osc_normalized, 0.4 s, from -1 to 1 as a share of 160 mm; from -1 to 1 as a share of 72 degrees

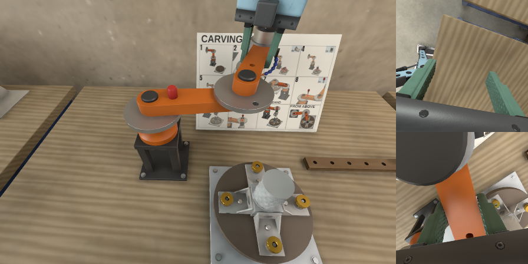R 582 -129 277, 0 0 -100, -43 -90 0, 43. L 267 484 206, 0 0 -100, 100 6 0, 72. Base. Head 0 50. Camera 210 0 468, 64 0 -77, 0 -100 0

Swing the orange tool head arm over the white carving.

[-0.083, -0.130, 0.000, 0.000, -0.002, -0.222, 0.40, 0.000, 0.000, 0.000, 0.000, 0.000, 0.000, -0.31, 0.000, 0.000, 0.000, 0.000, 0.000]
